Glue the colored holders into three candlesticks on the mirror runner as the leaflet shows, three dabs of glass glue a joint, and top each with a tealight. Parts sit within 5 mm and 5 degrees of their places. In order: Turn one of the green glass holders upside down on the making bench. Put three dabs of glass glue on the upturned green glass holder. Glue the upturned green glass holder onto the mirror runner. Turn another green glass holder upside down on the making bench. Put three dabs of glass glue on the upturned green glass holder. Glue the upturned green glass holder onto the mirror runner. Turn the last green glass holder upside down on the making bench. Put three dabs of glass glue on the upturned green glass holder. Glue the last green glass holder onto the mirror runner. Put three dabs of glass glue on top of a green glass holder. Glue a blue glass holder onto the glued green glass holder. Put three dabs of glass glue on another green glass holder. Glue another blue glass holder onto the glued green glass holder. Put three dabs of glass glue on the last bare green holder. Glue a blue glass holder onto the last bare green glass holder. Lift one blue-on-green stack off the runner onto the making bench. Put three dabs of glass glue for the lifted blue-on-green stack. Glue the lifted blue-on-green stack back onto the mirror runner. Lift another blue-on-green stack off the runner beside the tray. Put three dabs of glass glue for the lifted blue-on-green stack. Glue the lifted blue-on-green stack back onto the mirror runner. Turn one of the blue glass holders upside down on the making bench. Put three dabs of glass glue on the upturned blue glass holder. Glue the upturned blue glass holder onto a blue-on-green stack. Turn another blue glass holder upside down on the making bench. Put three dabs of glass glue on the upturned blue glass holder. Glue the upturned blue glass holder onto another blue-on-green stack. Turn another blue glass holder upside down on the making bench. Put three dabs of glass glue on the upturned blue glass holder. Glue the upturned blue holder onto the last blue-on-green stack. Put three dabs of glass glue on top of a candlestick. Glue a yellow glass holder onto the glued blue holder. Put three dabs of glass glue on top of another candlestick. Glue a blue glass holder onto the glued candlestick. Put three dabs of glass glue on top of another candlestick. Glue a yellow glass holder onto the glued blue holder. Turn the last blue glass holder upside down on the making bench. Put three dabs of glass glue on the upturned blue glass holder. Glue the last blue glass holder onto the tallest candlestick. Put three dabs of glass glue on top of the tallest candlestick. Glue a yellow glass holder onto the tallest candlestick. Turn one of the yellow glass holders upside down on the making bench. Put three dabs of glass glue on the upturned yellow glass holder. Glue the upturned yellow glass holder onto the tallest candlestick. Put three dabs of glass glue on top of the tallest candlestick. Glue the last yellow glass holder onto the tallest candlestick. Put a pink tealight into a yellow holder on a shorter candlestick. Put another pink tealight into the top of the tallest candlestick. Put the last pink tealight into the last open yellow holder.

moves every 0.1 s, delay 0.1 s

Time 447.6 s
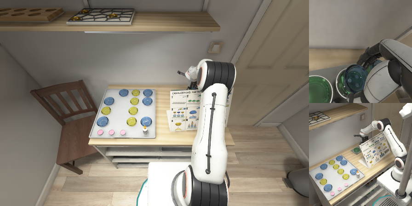C549 R583686450500600501567499574083t521511677i534615678m509616678r486557593l470556584e551563338 E500550

Rt501516499i499497499m500494499r500500496l501500496
Rt501513499i499495499r500500496l501501496
Rt501514499i500493500m500493499r500500496l501501496
Rt500513499m500492499r500500496
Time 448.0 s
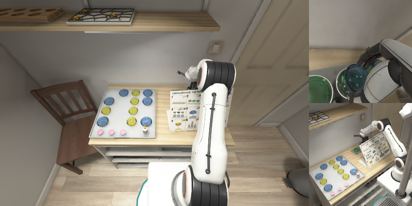C549 R583687450500600501567499574079t522515677i533616678m509615678r486557589l470556580e551563338 E500550

Rr500501496l500501497
Ri499493499r500501496l500501497
hold
Rr499501496l500501497
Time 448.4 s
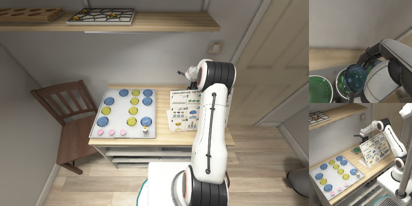C549 R583687450500600501567499574079t521514677i534615678m509615678r486558584l470558576e551563338 E500550

hold
R500499499
R500500499500498500500r500502498l500501498
R500502499500495500500
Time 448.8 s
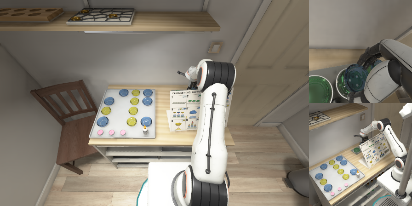C549 R583687450500600501567499574079t521514677i534615678m509615678r486558581l469559573e551563338 E500550

R500502499500494500500
R500502499500494500500i500494500m500494499r499502499
R499502499500494500500
R499502499500494500500
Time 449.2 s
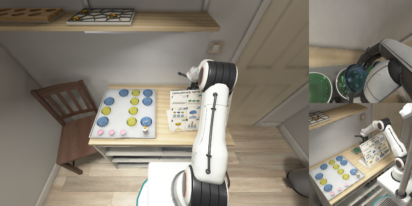C549 R583687450501600500561499579079t523514677i534615678m508614678r486561579l469559572e552563338 E500550

R500502499501494500500
R500501499501495500500
hold
R500500499500499501500
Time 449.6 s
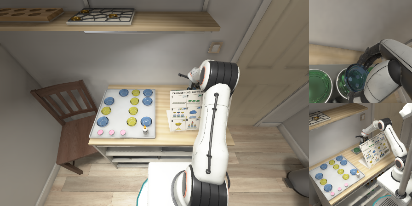C549 R583687450501600501555499583078t523515676i534614678m508614678r485561579l469560572e553562337 E500550

Rt498513500
hold
hold
hold
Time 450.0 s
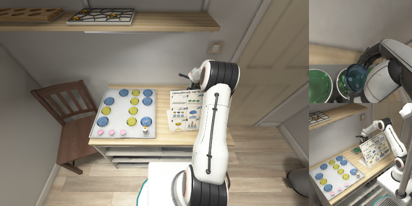C549 R583687450500600501555499584077t521515677i534614678m508614678r485561579l469560572e553563337 E500550

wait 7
Rt499509499i499496499m500495499
Rt500502500i500499500m500499500
Rt500499500i500501500m500501500
Rt500499500i500501500m500501500
Rt500498500i500502500m500502500
Rt500497500i500503500m500503500
Rt500494500i500507500m500507500r500499502l500499502
R500498499i500508500m500508500r500498506l501498505
Rr501495507l502496506
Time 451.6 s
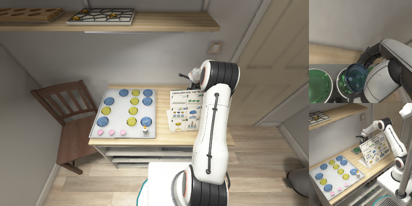C549 R583688450500600501555499584087t521511677i534619678m508619678r485561580l468559572e553563337 E500550

Rt500499500r500498508l501498507
hold
Rr500501505l500500504
Rr500500503
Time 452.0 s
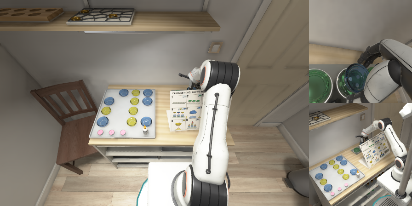C549 R583688450500600501555499584096t521508677i534625678m508625678r486557589l469556580e553562337 E500550

Ri499500500r500500503l501500503
Rr500500502
hold
Rl500500501
hold
R500497499
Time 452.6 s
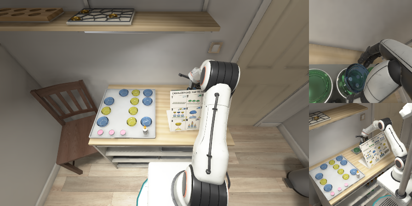C549 R583688450500600501555499584096t521508677i533625678m508625678r486558593l470556585e553562337 E500550

R500494499
R500488498
R499485498
R498481499
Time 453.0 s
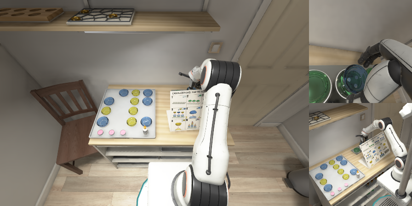C549 R583684450500600501555499584096t521508677i533625678m508625678r486558593l470556585e553561336 E500550

R494479499
R488478498
R482481497499499499500
R477484497499497498500
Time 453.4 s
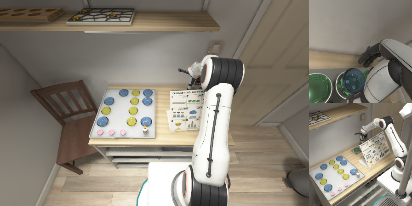C549 R579676449500600501555499584096t521508677i533625678m508625678r486558593l470556585e551557333 E500550

R475489497498494497500
R476494498497490495500
R479498500497487494500
R481501500497486493500
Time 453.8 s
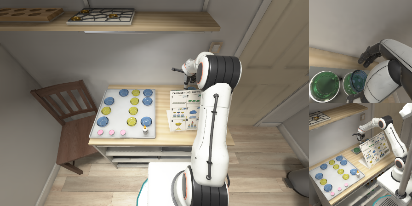C549 R569672449507600498544498590096t521508677i533625678m508625678r486558593l470556585e546554330 E500550

R482503499497485493500
R482503499497485493500
R482502500497485493500
R481501500497485492500
